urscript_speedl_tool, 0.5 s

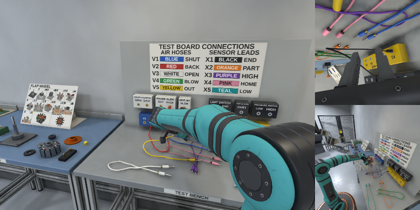R 165 455 815, 70 63 34, -44 0 90, 27. Base. Camera 563, 0 33 95, 100 1 0

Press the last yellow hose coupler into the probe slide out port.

speedl(in_tool([0.061, -0.026, 0.001, 0.48, 0.01, 0.45]), a=5)
rq_move(192)
set_base([0.000, 0.000, 0.000])
